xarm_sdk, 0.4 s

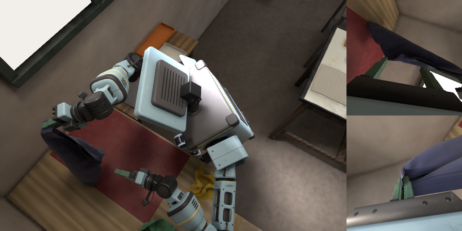R 661 -28 619, 92 -17 -34, -33 6 -94, 3. L 505 144 327, 73 -63 -26, 25 -10 96, 88. Base. Camera 390 433 1364, -17 -40 -90, -92 39 0
right.set_servo_cartesian([660.6, -28.1, 619.4, -109.8, 0.1, -100.5])
right.set_gripper_position(25)
left.set_servo_cartesian([505.2, 143.8, 326.7, 105.2, 4.7, 50.6])
left.set_gripper_position(681)
base.move(0.0, 0.0, 0.0)

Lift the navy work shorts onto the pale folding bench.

right.set_servo_cartesian([660.3, -28.0, 620.1, -109.6, 0.2, -100.5])
right.set_gripper_position(0)
left.set_servo_cartesian([505.1, 143.7, 327.0, 105.2, 4.6, 50.7])
base.move(-0.1, -0.1, 0.0)
